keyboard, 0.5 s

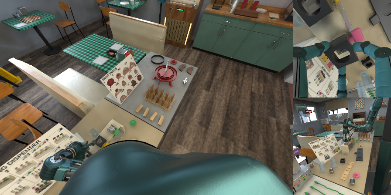R -356 730 94, -2 100 -1, -1 -1 -100, 57, tips 0 -38 153, 28 16 151, -35 20 153. Base. Head -25 55. Camera 924, 0 82 57, 100 0 0

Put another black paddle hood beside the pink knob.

> d1 f7 x15 index 0 0 1
